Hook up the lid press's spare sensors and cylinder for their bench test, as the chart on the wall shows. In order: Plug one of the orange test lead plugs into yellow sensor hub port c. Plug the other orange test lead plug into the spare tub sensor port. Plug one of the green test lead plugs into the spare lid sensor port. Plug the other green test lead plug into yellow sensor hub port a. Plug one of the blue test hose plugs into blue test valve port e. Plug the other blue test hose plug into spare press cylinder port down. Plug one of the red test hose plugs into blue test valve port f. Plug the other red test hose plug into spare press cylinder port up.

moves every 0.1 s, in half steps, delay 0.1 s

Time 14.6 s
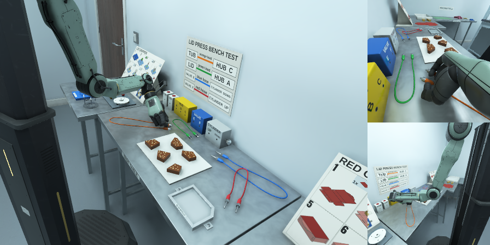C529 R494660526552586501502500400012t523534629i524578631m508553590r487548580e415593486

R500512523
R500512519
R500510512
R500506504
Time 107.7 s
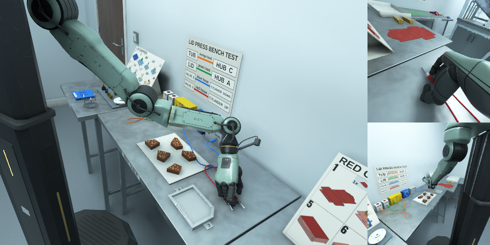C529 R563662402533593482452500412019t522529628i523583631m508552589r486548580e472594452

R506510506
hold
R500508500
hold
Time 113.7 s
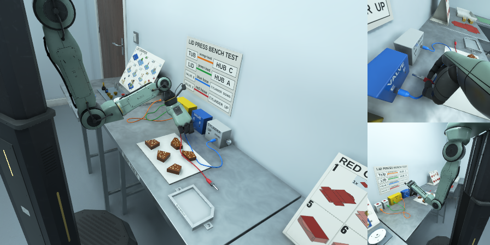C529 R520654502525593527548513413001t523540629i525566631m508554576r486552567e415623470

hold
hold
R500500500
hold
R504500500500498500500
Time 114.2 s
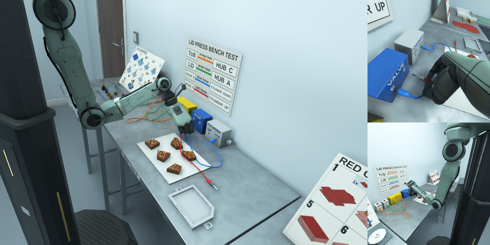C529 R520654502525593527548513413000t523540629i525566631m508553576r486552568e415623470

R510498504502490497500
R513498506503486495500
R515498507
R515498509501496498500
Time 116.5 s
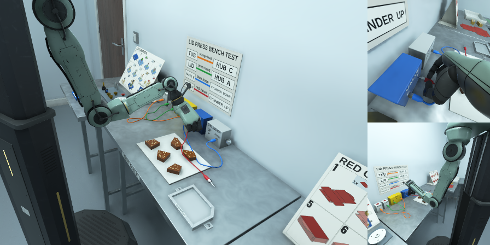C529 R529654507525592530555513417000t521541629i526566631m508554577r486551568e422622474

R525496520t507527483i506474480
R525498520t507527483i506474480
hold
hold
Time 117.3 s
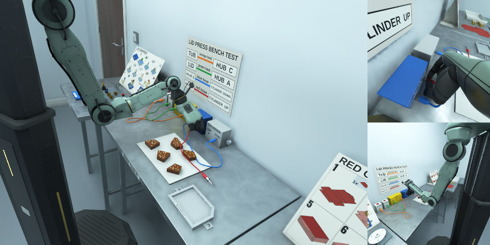C529 R532654510525592530555513417000t520542629i524567632m508554576r486551568e425621475

R497500498
R497500498
R497500498
hold
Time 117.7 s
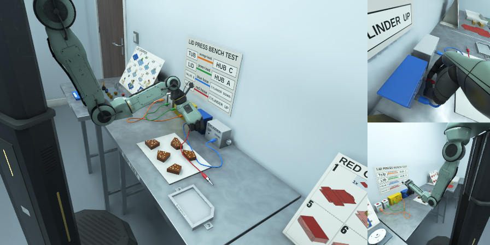C529 R532654510525592531555513417000t521542629i525567632m508554576r486551568e424621475

hold
Rt503514493i503485491
R498500499t499500500i500499500
R500500500t500499500i500501500
Rt500499500
R500500500t500499500i500502500
R500496500t500499500
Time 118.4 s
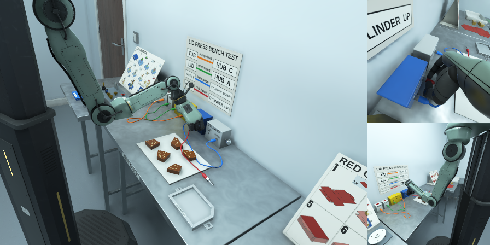C529 R532653510525592531555513418002t520540629i524568632m508554576r486551568e424621475

R498490496t500495500i499505500m500500501r500500501
R493482493t501492500i499509499m500499506r500498505
R488474485500502500500t502491501i499510499m500499507r500497508
R486468477500508500500t501496500i499507499m500500507r500498508
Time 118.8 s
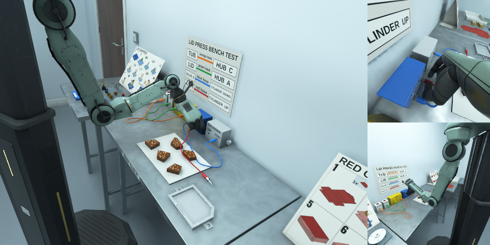C529 R531651508525592531555513417011t521534629i524575632m508553579r486550571e424621475

R488470458499526497500t501500499i500503499m500500507r500499506
R492476436498542496500t500502499m500499506r500500504
R495486420496550495500
R499494410496552495500m500500502
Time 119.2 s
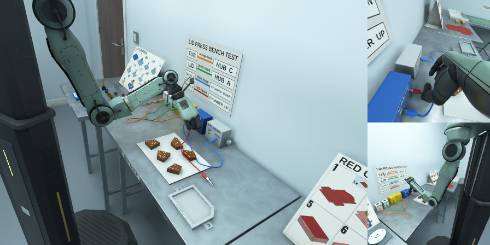C529 R529644494535591521530510405014t522533628i523580630m508552588r486548579e424621474

R502498405495550497500
R502500405495546497500
R502500405495546497500
R500502404492546498500
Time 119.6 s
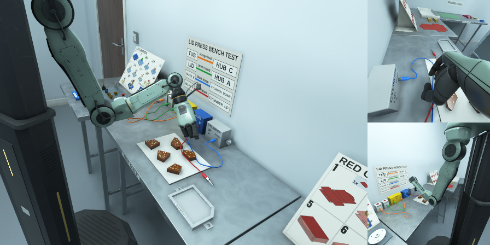C529 R529644473543590505495508400014t522533628i523580630m508553589r486548579e427621472

R502500405492546498500
R503500403494546499500
R503506403494546499500
R502512408494546499500
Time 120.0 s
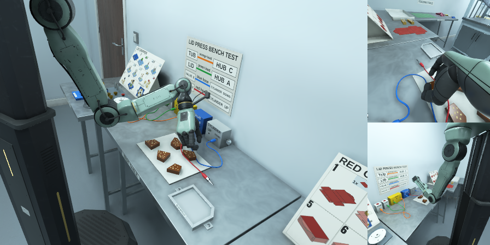C529 R530645450542589486461504408014t522533628i523580630m508553589r486548579e433619470

R502522417493542500500
R503528429493534500500
R502528447496526500500
R499524464497518501500
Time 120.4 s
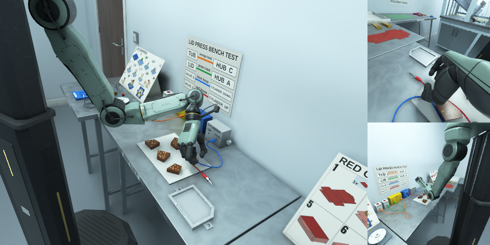C529 R530650434537589472438501421014t522533628i523580630m508553589r486548579e441616467

R500514481498510499500
hold
R500500500500500500500
hold
hold
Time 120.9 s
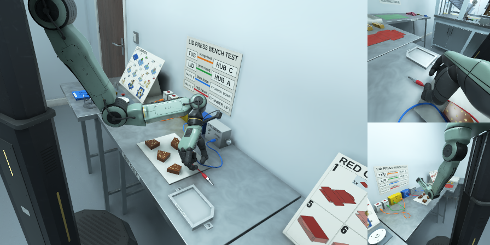C529 R530652431536588470435500424014t522533628i523580630m508553589r486548579e442615466

R507508493500496500500
R512518484500490500500
R517526480500486500500
R519530476500484500500
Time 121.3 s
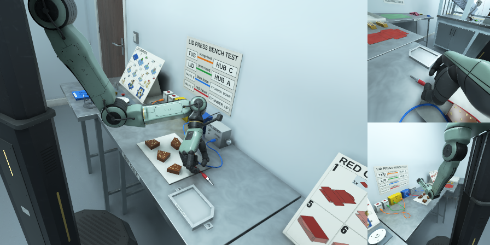C529 R532656428537588472440500420014t522533628i523580630m508553589r486548579e441616465

R516532482500488500500
R512530488500492500500
R508522495
R501516498
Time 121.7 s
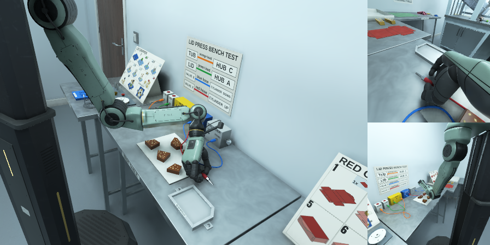C529 R535662426538589474445500416014t522533628i523580630m508553589r486548579e441616464

R501512498
hold
Rr501501501
hold
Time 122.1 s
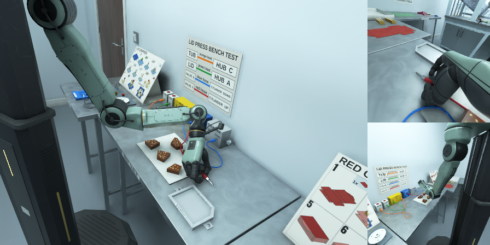C529 R535662426537589474445499416014t522533628i523580630m508553589r486548579e442616464

hold
R500512500r500500501
hold
R500512500500500496500
R502510501500502496500r500501501
R501508503500506496500
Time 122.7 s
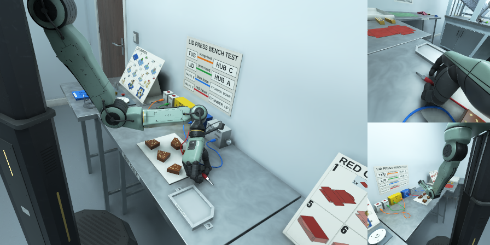C529 R535662426537589474444499417014t522533628i523580630m508553589r487548580e442615464

R501506505500508496500
R501506505500506496500
R501506505499504497500
R500506504r500499499
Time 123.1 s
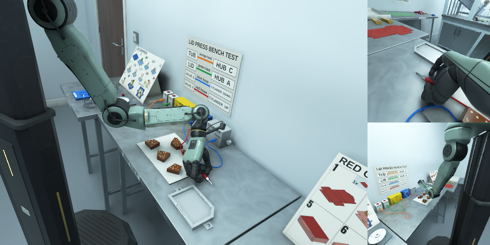C529 R536662426536589473441499419014t522533628i523580630m508553589r486549581e444615464

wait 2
Rt500503500i500497500
Rt500505500i500495500
hold
Ri500495500
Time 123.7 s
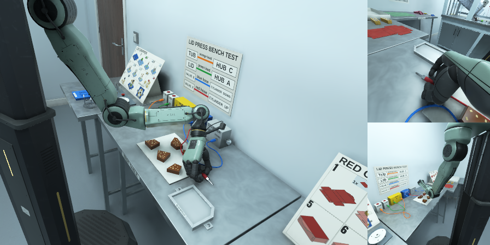C529 R535662426537589473441499419009t522536628i523576630m508553589r486549581e444615464

Ri500495500
Rt500501500i500495500
Rt500502500i500495500
Rt501503500i501495500
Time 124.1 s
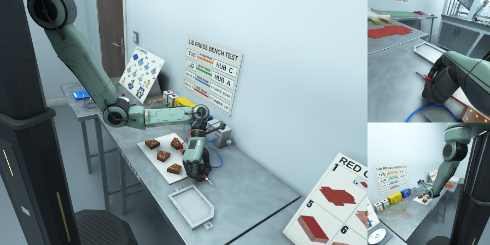C529 R535662426537589473441499419004t522538628i524571631m508553589r486549581e444615464

Rt501500500i500498499
Rt501503498i501496497m500500498r500500497
Rt500506497i501494496m500500496r500500496
Rt500507496
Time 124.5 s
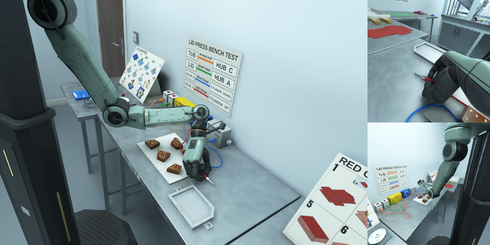C529 R535662426537589473441499419002t523539628i525568630m508553588r486549579e444615464

R501500503t500509497i501493497m500500496r501500496
R501492503t501508497m500500496
R497476501499498497500i501492497m500500496r500500497
R493458500499492497500t501505499i501494498m500500496r500500497
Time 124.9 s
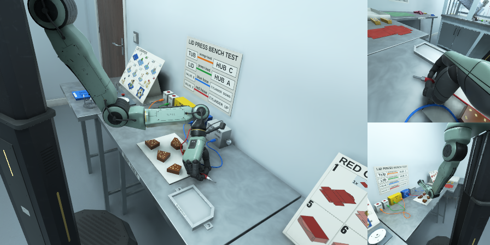C529 R536661427537589473441500419000t522541628i525567630m508553583r487549575e443615464

R483448501498484496500t501503500i501496499m500500496r500500497
R476444502498474496500t501503499i501496498r500501497
R470440503499466495500t501505498m500501497r500501497
R471438506497464493500t501506497i501495497r500501497
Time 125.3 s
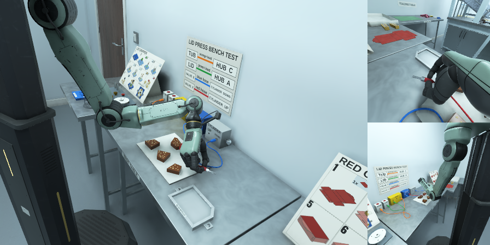C529 R532649427543587478455501411000t522541629i525567631m508553578r487549571e432620463

R474434512497466493500i501494496m500501498
R477428519498466496500t501507497i501493496r500501498
R482422526499464495500t501508496i501492495r500502499
R485420533499464495500
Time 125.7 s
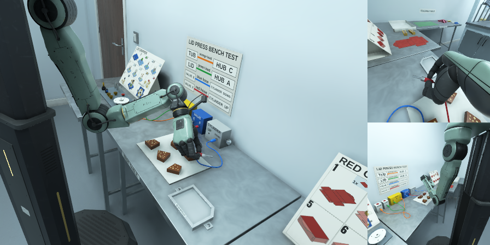C529 R526633431551585490480501402001t522541628i525567631m508554576r487551568e421623463

R488426542499466495500t501510496i502491495
R494440552499466497500
R499466567502466501500
R504492582503466502500
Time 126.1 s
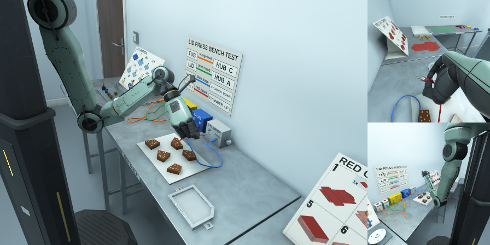C529 R524618442554584504507500400000t522541629i525567631m508554576r487552568e418623463

R510514588502468504500
R513530590502472504500
R515540591502474504500
R514546588501474505500
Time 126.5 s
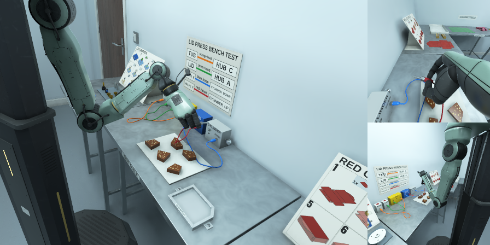C529 R526621460550585516527502404000t522541629i525567631m508554576r487552568e417623465

R512556576501478505500
R510570560503482507500
R507580546503486507500
R502586534501490505500
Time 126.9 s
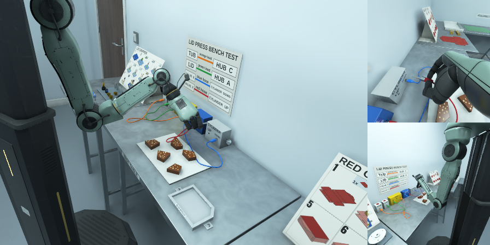C529 R529636478542588524544504410000t522541629i525567631m508554576r487552568e414624466

R504582528500492504500
R510566525500496504500
R514546520501498503500
R515528514
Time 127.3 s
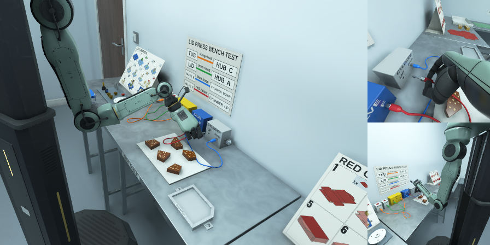C529 R530652485537589526548505412000t522541629i525567631m508554576r487552568e413624466

R512514507
Rt501508497i501492496
Rt501505498i501494497r500500499
Rt501504498i501495497
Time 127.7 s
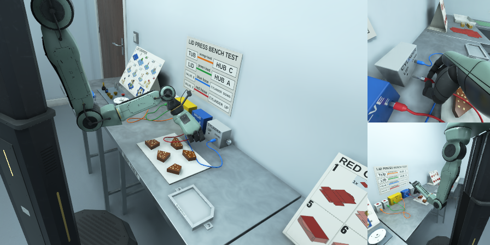C529 R532654486537589526548506413000t522541629i525567631m508554576r487552568e414624467

Rr500499500
Rm500500501
hold
hold
R503500502502498497500
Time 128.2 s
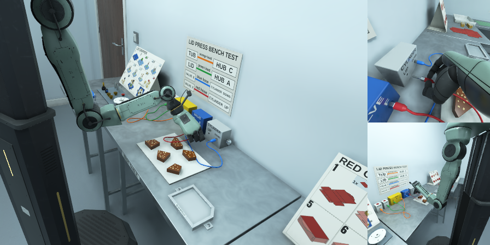C529 R532654486537589526548506413001t522541629i525567631m508554577r487551568e414624467

R509498505505496491500
R512498507504496493500
R514500508503498495500
R514500508
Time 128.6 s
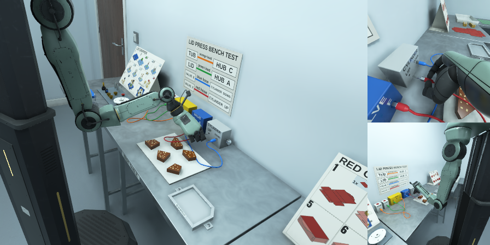C529 R534654487540587529551506414001t522541629i525567631m508554577r487551568e413624466

R512500507
R510500506
R507500504
R503498502
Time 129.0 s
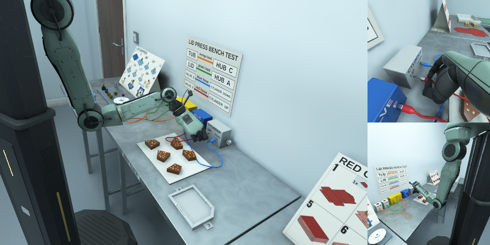C529 R537654489541586530551506414001t522541629i525567631m508554577r487551568e416623467

hold
hold
R502498501t501506498i501494497m500499501r500500501
R504498505t501510496i501490495r500500502
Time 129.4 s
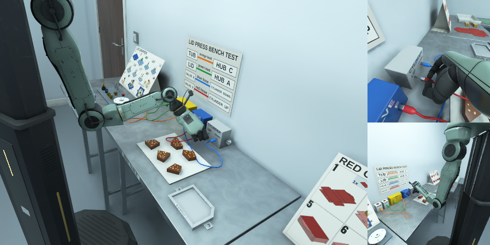C529 R537654489541586530551506414000t522541629i525567631m508554577r487551568e416623468

R509498508t502513494i502487493r500500501
R511498509m500500499
R516498512t503516492i503484490r500500499
R520498517t504518490i504482488
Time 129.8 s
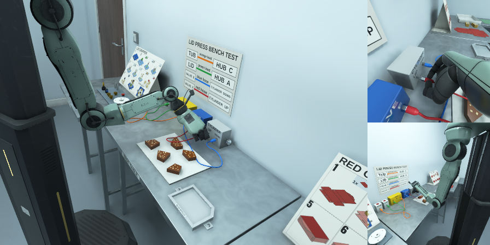C529 R539654491541586530551506414000t522542629i525567632m508553577r487551569e418623469

R520500517t503521489i504479486r500501499
R522498518t505523487i504477483m500501499
R524498519t507525485i506475481
R525498520t507526484i506474480
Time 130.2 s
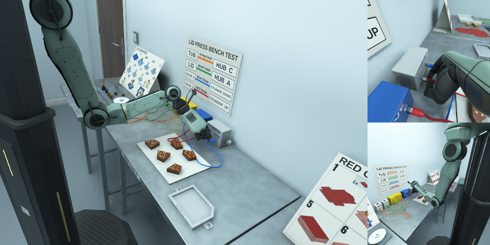C529 R541654492541586530550506414000t519542628i524567632m508554576r487552568e421622470

R518498516500498500500
hold
hold
R506498506
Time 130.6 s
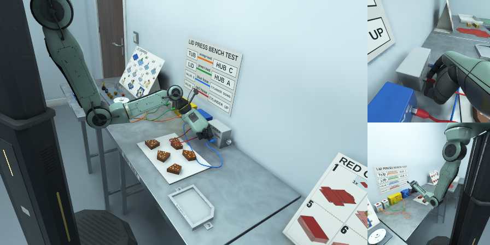C529 R543654494540586530551506414000t519543628i524568632m508554576r487552568e423622471

R501498503
R498500499
R497500498
hold
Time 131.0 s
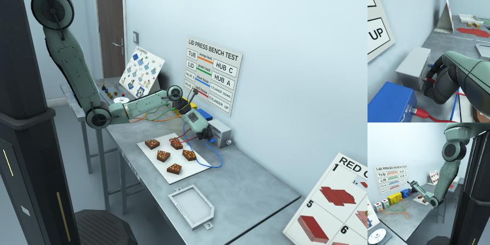C529 R543654493541586530551506414000t520543628i525567632m508554576r487552568e422622470

R497500498
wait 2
Rt503514493i503485491
R498500499t499500500i500499500
R500498500t500499500i500501500
hold
Rt500499500i500501500
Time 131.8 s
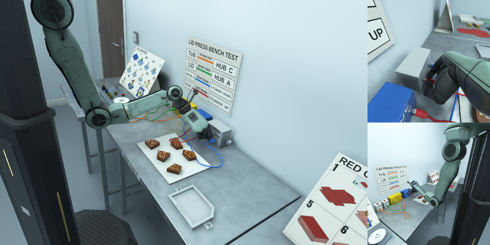C529 R543653493541586530551506414001t519541629i524568632m508554576r487552568e422622470

R500498500t500499500i500502500
R497490498t501495500i500506500m500500501r500500501
R490480494t502492500i499510499m500499506r500498505
R483470490500498500500t502490502i499510499m500499507r500497508
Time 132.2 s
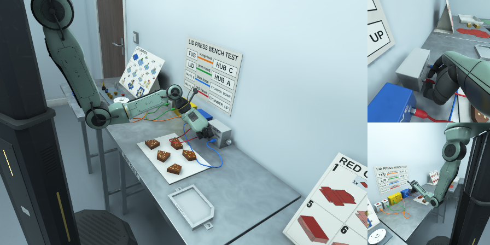C529 R542651493541586530551506414009t520536628i524574632m508554578r487551569e421622470

R475464483501496498500t501490502i498510499m500500507r500497508
R461462472500486496500t501490501i499510499m500500507r500499506
R449462464502476492500t499490504i498510501m500499506r500500504
R450468467502468492500t497491506i498509505
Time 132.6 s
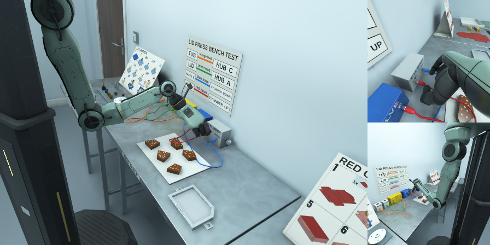C529 R533643487540585535560505420027t522524631i522588631m508553587r487549578e412624465

R460476473502464492500t498495504m500499502
R469482478501464494500
R470482480500466496500t500500499
R465478476500468496500
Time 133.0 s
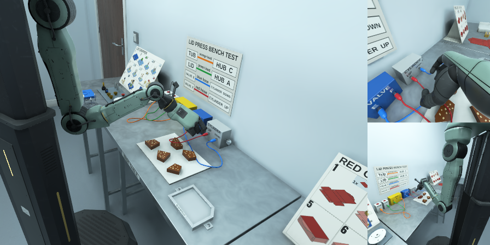C529 R525638482533583546580502440035t520519635i521593636m508552589r487549579e401625462

R458476472500472496500t501501499
R458478472499480497500t501500500
R465482476501486498500
R481490489
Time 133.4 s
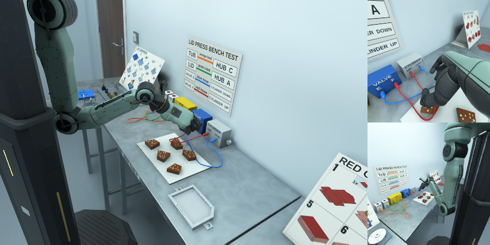C529 R516633477527582551589500454034t520519634i521593636m508552589r487549579e394625462

hold
hold
hold
hold
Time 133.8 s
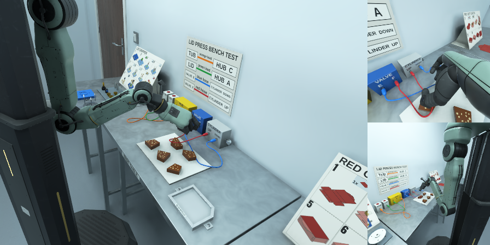C529 R516633476526582552589500454034t521519634i521593636m508552589r487549579e394625462

hold
hold
hold
hold
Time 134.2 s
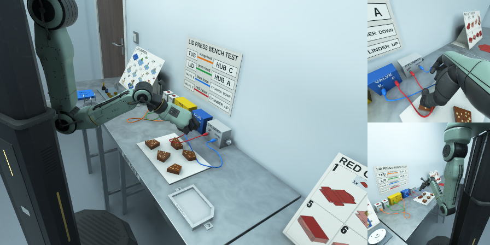C529 R516633476526582552589500454034t521519634i521593636m508552589r487549579e394625462

hold
hold
hold
hold
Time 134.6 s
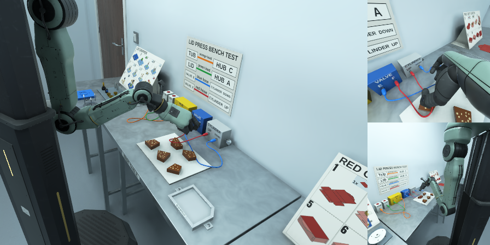C529 R516633476526582552589500454034t521519634i521593636m508552589r487549579e394625462

done
